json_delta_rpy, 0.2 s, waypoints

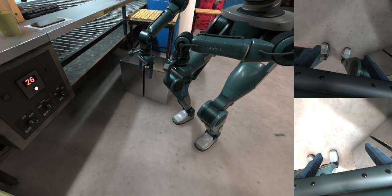R 294 -295 464, 0 0 -100, 0 -100 0, 110. L 287 -25 534, 0 0 -100, 0 -100 0, 110. Camera 671 345 935, -38 -62 -68, -86 51 3

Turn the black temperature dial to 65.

{"right": {"position": {"x": 0.0, "y": 0.0, "z": -11.0}}, "left": {"position": {"x": 0.0, "y": 0.0, "z": -11.0}}}
